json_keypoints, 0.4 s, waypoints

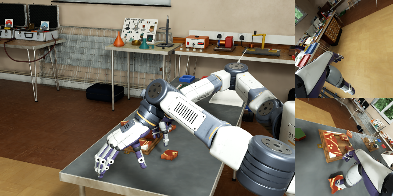R 360 -551 70, -1 0 -100, 11 -99 0, 74, tips 15 3 124, 24 91 125, 7 91 125, -10 40 66, -21 39 60. L 619 -88 218, 0 0 -100, -100 0 0, 96, tips 15 12 123, 21 -106 124, 4 -106 125, -13 -107 122, -28 -104 102. Base. Camera 796 766 688, -26 -92 -30, -96 27 2
{"right": {"points": [360.8, -550.9, 190.2, 354.3, -504.2, 70.3, 364.7, -597.1, 70.0], "thumb": [14.6, 2.6, 124.5], "index": [24.1, 91.3, 125.4], "middle": [6.8, 91.0, 125.3], "ring": [-9.9, 40.0, 65.9], "little": [-20.9, 39.2, 59.5]}, "left": {"points": [619.0, -88.5, 338.0, 561.0, -88.5, 218.0, 677.0, -88.5, 218.0], "thumb": [15.0, 12.0, 123.1], "index": [21.1, -105.7, 124.2], "middle": [4.0, -106.2, 125.3], "ring": [-12.6, -106.9, 121.5], "little": [-28.2, -104.4, 102.2]}, "base": [0.0, 0.0, 0.000]}

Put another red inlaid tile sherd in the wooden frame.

{"right": {"points": [340.9, -532.6, 188.4, 357.4, -488.4, 68.5, 323.8, -576.2, 68.4], "thumb": [14.6, 1.6, 124.5], "index": [24.0, 91.2, 125.3], "middle": [5.8, 92.0, 125.2], "ring": [-9.9, 39.9, 65.9], "little": [-20.6, 39.3, 59.6]}, "left": {"points": [619.0, -88.4, 337.9, 561.0, -88.5, 217.9, 677.0, -88.4, 218.0]}}
